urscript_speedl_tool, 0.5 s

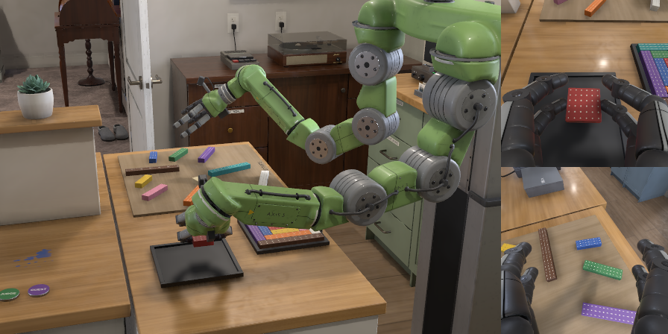R -204 605 1956, -82 58 6, 8 0 100, 126, tips 18 -73 147, 18 73 147, -18 73 147, -18 -73 147. L -109 664 1337, -18 61 77, 97 0 23, 40, tips 18 28 147, 18 -28 147, -18 -29 146, -18 28 146. Base. Camera 1641, 0 36 93, 100 0 0

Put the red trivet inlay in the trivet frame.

speedl(in_tool([0.000, 0.000, 0.000, 0.00, 0.00, 0.00]), a=5) # right
rq_move(0) # right
set_thumb([0.000, 0.000, 0.000]) # right
set_index([0.000, 0.000, 0.000]) # right
set_middle([0.000, 0.000, 0.000]) # right
set_ring([0.000, 0.000, 0.000]) # right
speedl(in_tool([-0.038, -0.010, -0.003, 0.02, 0.01, -0.01]), a=5) # left
rq_move(173) # left
set_thumb([0.000, 0.000, 0.000]) # left
set_index([0.000, 0.000, 0.000]) # left
set_middle([0.000, 0.000, 0.000]) # left
set_ring([0.000, 0.000, 0.000]) # left
set_base([0.000, 0.000, 0.000])
